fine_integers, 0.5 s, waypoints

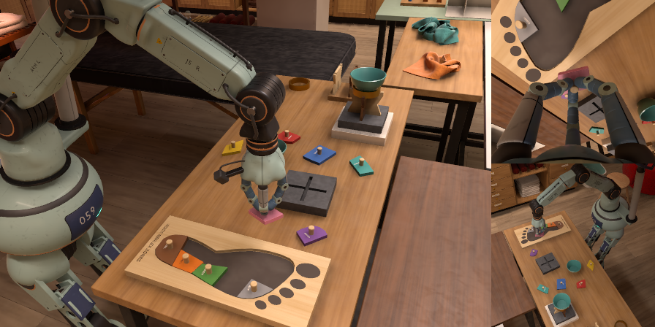R 572 -29 977, -2 0 -100, -26 97 1, 6, tips 0 -8 145, 9 6 146, -11 6 146. Base. Camera 779 -671 1570, -29 76 -58, 95 30 -7
57194,-2890,97706,4094,-30969,-114,555,0,-819,14546,945,556,14624,-1150,641,14576,0,0,0

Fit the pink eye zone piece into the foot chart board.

59580,-10283,96169,7526,-30313,-107,0,0,388,13847,-1144,-392,13316,945,-354,13279,0,-1,0
